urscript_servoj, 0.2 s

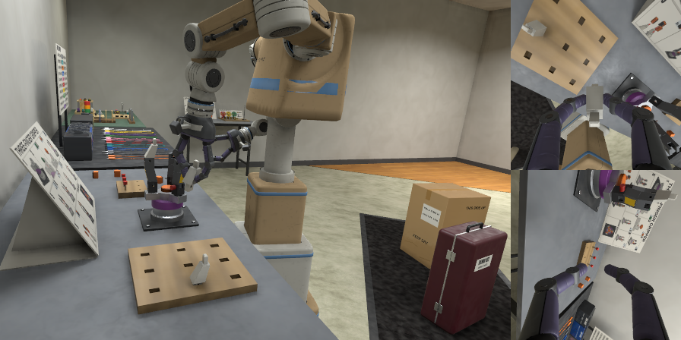R joints -37 18 -55 122 45 -9 -27, 240 -115 162, 88 22 -43, 35 33 88, 25, tips 0 -21 146, 0 21 146. L joints 93 62 -109 123 -67 -8 -70, 318 331 203, 9 -11 -99, 77 -62 14, 19, tips 0 16 146, 0 -19 146. Torso joints 665. Base. Camera 351 1136 422, -22 -94 -24, -97 21 8
servoj([-0.6423, 0.3169, -0.9533, 2.1341, 0.7784, -0.1550, -0.4650]) # right
rq_move(204) # right
set_thumb([0.000, -0.021, 0.146]) # right
set_index([0.000, 0.021, 0.146]) # right
servoj([1.6307, 1.0735, -1.9032, 2.1387, -1.1745, -0.1479, -1.2216]) # left
rq_move(217) # left
set_thumb([0.000, 0.016, 0.146]) # left
set_index([0.000, -0.019, 0.146]) # left
set_torso([0.665])
set_base([0.000, 0.000, 0.0000])

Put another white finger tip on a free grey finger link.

servoj([-0.6424, 0.3171, -0.9533, 2.1352, 0.7785, -0.1564, -0.4658]) # right
rq_move(203) # right
servoj([1.6795, 1.0138, -1.8434, 2.2017, -1.2354, -0.1037, -0.8587]) # left
rq_move(247) # left
set_thumb([0.000, -0.009, 0.133]) # left
set_index([0.000, 0.017, 0.126]) # left
set_base([0.000, 0.000, -0.0001])
